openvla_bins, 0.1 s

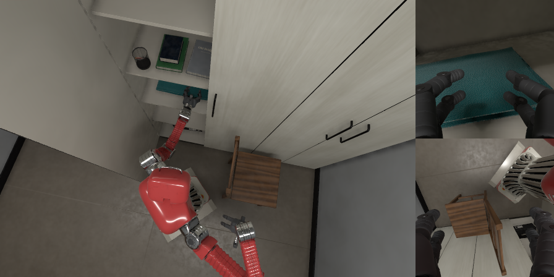R 151 449 1167, -2 24 97, -95 -32 6, 126, tips 18 -74 147, 18 74 147, -18 74 147, -18 -74 147. L -98 -334 1585, 23 -80 56, 93 34 10, 60, tips 18 38 147, 18 -38 146, -18 -38 147, -18 38 147. Camera 2365, 4 -28 -96

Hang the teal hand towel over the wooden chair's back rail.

128 128 128 128 128 128 255 128 128 128 128 128 128 128 128 128 128 128 128 135 122 134 119 131 139 122 128 128 128 128 128 128 128 128 128 128 128 128
